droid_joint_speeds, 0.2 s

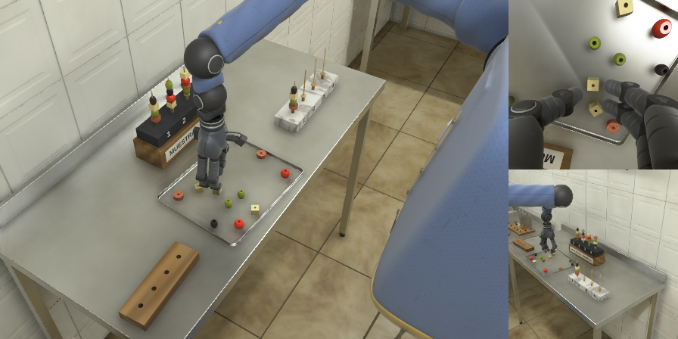R joints 88 27 -109 105 -72 -7 59, 689 -76 69, 0 0 -100, -31 95 0, 26, tips 0 -25 176, 15 23 178, -15 23 178. Torso joints 856. Base. Camera 46 667 1070, 41 -58 -71, -82 -58 0

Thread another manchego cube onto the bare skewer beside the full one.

[-0.04, -0.01, -0.02, -0.03, 0.03, -0.04, -0.03, 0.83, 0.000, 0.000, 0.000, 0.000, 0.000, 0.000, 0.000, 0.000, 0.000, -0.001, 0.000, 0.000, 0.00]
